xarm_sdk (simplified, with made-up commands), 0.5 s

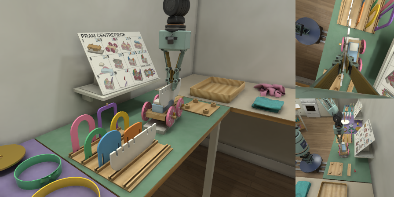R 748 -48 207, -1 3 -100, 99 16 -1, 5. Base. Camera 302 731 462, 57 -75 -34, -80 -61 0
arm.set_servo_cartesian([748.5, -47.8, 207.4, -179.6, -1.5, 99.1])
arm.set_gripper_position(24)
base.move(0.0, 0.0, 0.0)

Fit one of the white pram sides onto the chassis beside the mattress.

arm.set_servo_cartesian([758.4, -84.3, 176.5, -180.0, 0.0, 99.3])
arm.set_gripper_position(0)
